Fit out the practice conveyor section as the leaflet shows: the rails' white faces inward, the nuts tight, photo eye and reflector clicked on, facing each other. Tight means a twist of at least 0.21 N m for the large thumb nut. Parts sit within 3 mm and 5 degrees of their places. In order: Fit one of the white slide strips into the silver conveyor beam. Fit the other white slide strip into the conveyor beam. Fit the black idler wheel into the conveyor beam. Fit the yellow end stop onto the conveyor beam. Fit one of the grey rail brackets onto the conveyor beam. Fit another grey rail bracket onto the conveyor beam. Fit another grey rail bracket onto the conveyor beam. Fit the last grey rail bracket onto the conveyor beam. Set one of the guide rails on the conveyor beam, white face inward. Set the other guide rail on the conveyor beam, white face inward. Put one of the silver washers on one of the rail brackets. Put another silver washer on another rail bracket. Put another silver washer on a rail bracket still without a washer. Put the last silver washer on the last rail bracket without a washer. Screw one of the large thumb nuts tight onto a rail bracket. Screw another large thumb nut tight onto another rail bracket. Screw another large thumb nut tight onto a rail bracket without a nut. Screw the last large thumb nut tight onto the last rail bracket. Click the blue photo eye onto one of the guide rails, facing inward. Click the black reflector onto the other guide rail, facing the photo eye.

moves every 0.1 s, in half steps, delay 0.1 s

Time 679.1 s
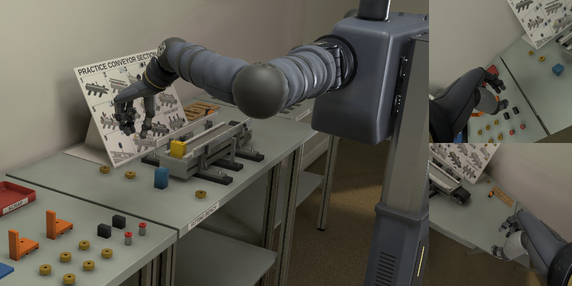C519 R595611760500600500412500547022t515521624i515573625m507544574r490540566l479539560e692561723 L467612588500600501585500448021t515472625i524435625m506436625r490460566l479461560e528562505

hold
hold
hold
B500500503
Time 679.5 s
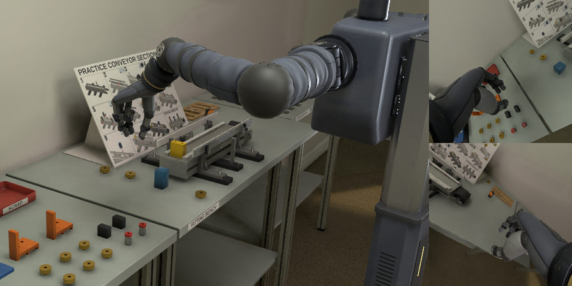C519 R595611760500600500412500547022t515521624i515573625m507544574r490540566l479539560e692561723 L467612587500600501586500448021t515472625i524435625m506436625r490460566l479461560e529562505

B500500514
B500500532
R498500498 L498500496 B500500548
R496500498 B500500554
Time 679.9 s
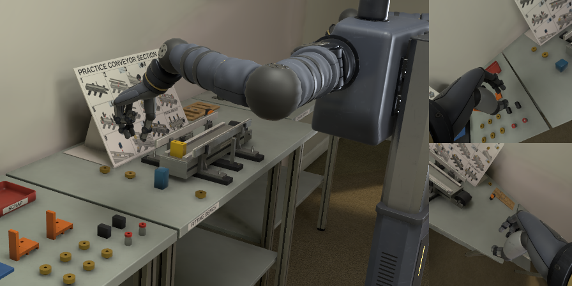C519 R589611759500600500410500543022t515521624i515573625m507544574r490540566l479539560e688561727 L468612581500600500588500452021t515472625i524435625m506436625r490460566l479461560e534562501

B500500550
B499500536
B500500517
R506500502 L502498506 B508500503
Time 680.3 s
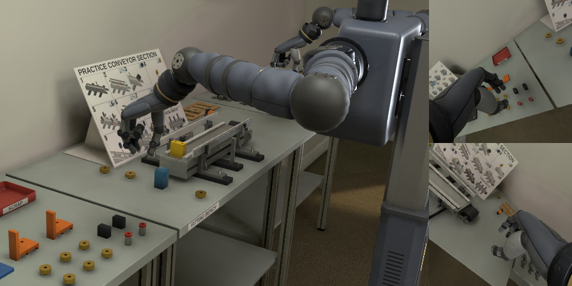C519 R568611754500600500405500530022t515521624i515573625m507544574r490540566l479539560e670561737 L474612560500600501594500465021t515472625i524435625m506436625r490460566l479461560e551562492

B523500498
B537500495
B546499492
B547499492
